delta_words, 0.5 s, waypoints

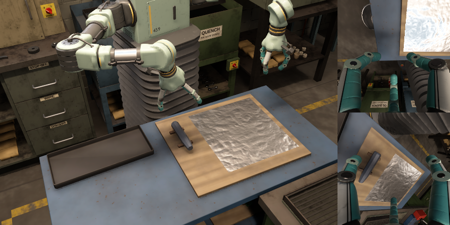R 10 736 977, 23 91 34, 82 -36 44, 142, tips 0 -82 147, 71 41 147, -71 41 147. L 385 739 1153, 0 100 0, -61 0 -79, 64, tips 0 40 146, 35 -20 147, -34 -20 147. Camera 921, -2 64 77, 100 4 0

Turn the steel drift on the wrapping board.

R right 14 down 25 near 29 tipnear 11 cw 5 tipleft 10i500500500m500500500 L up 1 open 1t500500500i500499500m499500500
